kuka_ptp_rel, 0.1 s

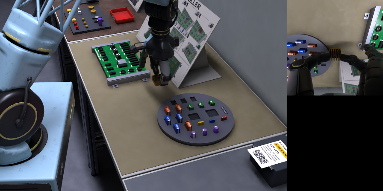R joints -39 34 13 115 -11 30 -46, 433 459 99, -1 3 -100, -28 96 4, 27, tips 0 -26 158, 30 95 176, 0 24 160, -30 95 176. Torso joints 579. Camera 346 -684 919, 2 79 -62, 100 -3 0

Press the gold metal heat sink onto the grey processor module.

PTP_REL {A1 -1.86, A2 0.11, A3 0.30, A4 -0.21, A5 0.13, A6 -0.28, A7 1.71}
GRIP(12.0)
